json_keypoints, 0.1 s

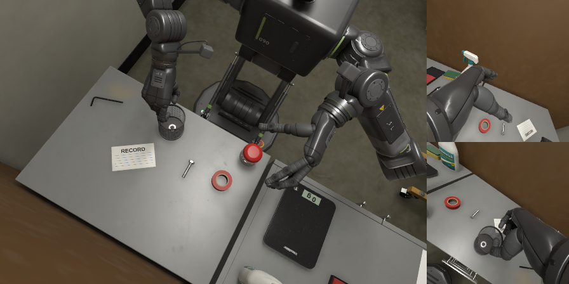R 463 -163 143, -3 21 -98, 99 15 0, 15, tips 17 26 106, 17 69 108, 6 43 74, -10 40 65, -22 39 59. L 518 95 331, 47 -70 -53, -84 -53 -5, 96, tips 15 12 123, 21 -106 124, 4 -106 125, -13 -107 122, -28 -104 102. Camera 745 8 853, -34 -3 -94, -47 87 14
{"right": {"points": [467.1, -187.7, 260.0, 445.7, -165.7, 142.6, 480.7, -160.4, 142.6], "thumb": [17.0, 25.5, 106.4], "index": [17.0, 68.6, 108.0], "middle": [6.5, 43.4, 74.2], "ring": [-9.8, 40.5, 65.4], "little": [-21.7, 39.0, 59.1]}, "left": {"points": [461.5, 179.4, 395.2, 469.2, 64.3, 328.5, 567.2, 126.2, 333.8], "thumb": [15.0, 12.0, 123.1], "index": [21.1, -105.6, 124.2], "middle": [3.9, -106.2, 125.3], "ring": [-12.6, -106.9, 121.5], "little": [-28.2, -104.4, 102.2]}}

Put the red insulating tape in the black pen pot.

{"right": {"points": [467.2, -187.8, 282.9, 445.5, -165.8, 165.6, 480.8, -160.4, 165.5], "thumb": [17.1, 25.6, 106.4], "middle": [6.5, 43.5, 74.4], "ring": [-9.8, 39.9, 66.0], "little": [-21.5, 39.0, 59.2]}, "left": {"points": [461.9, 179.3, 394.9, 469.6, 64.2, 328.2, 567.5, 126.1, 333.5]}}
